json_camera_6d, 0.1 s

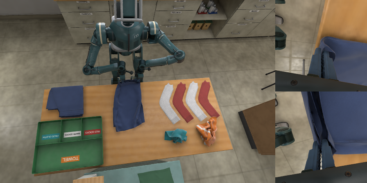R -141 -97 1409, -6 55 83, 14 83 -54, 5. L 3 -108 1425, -18 56 81, 13 83 -55, 3. Base. Camera 1323, 8 -38 -92
{"right": {"position": [-0.141, -0.097, 1.409], "rotation": [0.989, -0.083, 0.121, 0.136, 0.828, -0.544], "gripper": 0.005}, "left": {"position": [0.003, -0.108, 1.425], "rotation": [0.976, -0.010, 0.219, 0.132, 0.826, -0.548], "gripper": 0.003}, "base": [0.000, 0.000, 0.000]}

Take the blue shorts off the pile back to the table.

{"right": {"position": [-0.142, -0.105, 1.420], "rotation": [0.990, -0.073, 0.122, 0.132, 0.784, -0.607], "gripper": 0.000}, "left": {"position": [0.001, -0.115, 1.437], "rotation": [0.977, -0.003, 0.213, 0.136, 0.780, -0.610], "gripper": 0.000}, "base": [0.000, 0.000, 0.000]}
